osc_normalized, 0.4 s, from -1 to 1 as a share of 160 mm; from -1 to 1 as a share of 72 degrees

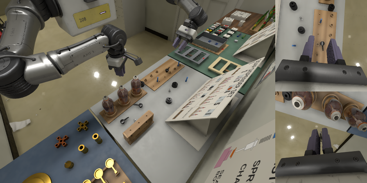R 398 -91 202, 0 0 -100, 50 -87 0, 9. L 470 270 206, -5 -70 -71, -100 7 0, 32. Base. Camera 789 -329 608, -47 41 -78, 69 73 -3

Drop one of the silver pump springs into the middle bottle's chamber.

[0.206, -0.139, -0.015, 0.000, 0.000, 0.000, 0.85, 0.000, 0.000, 0.000, 0.000, 0.000, 0.000, 0.31, 0.000, 0.000, 0.000]
